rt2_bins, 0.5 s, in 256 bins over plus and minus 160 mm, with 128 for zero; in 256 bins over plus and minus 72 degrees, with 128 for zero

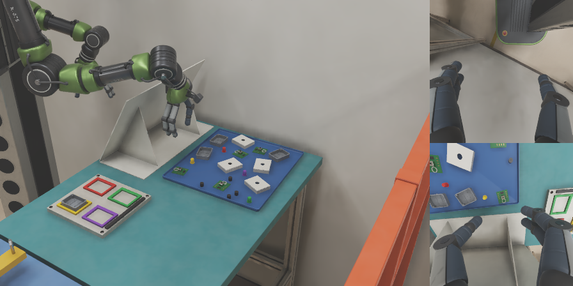R 514 -157 1027, -1 -2 -100, -42 -91 3, 67, tips 0 -42 146, 12 41 147, -12 42 147. L 100 220 945, 12 -1 -99, -99 9 -12, 126, tips 0 75 145, 12 -74 147, -12 -74 147. Base. Camera 754 -1384 1695, -9 86 -50, 99 11 1

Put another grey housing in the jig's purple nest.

0 176 222 95 129 128 128 118 128 128 128 128 128 128 128 128 128 128 128 128 128 128 128 0 128 128 128 128 128 128 128 128 128 128 128 128
